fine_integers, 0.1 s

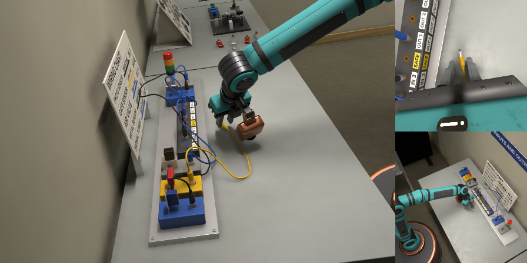R 627 -296 32, 4 -50 -87, -100 -9 0, 28. Camera 1005 703 627, -24 -83 -50, -93 35 -14
62658,-29616,3157,20190,-18484,5381,2752

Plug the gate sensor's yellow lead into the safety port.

62640,-30076,2421,20188,-18485,5375,2752
